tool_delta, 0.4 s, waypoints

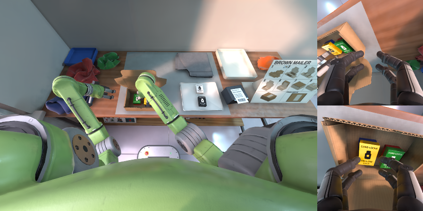R -81 642 383, -9 95 29, -98 -4 -19, 42, tips 19 -30 146, 18 29 146, -18 29 146, -18 -28 146. L -305 575 371, 25 85 45, -90 4 43, 29, tips 18 23 147, 18 -23 147, -18 -23 147, -18 22 147. Base. Head 0 64. Camera 724, 0 90 44, 100 0 0

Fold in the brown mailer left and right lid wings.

R499502499489483475483t500509500i500493500m500492500r500507500 L500500500500500500501t500500500i500501500m500501500r500500500 B500500500
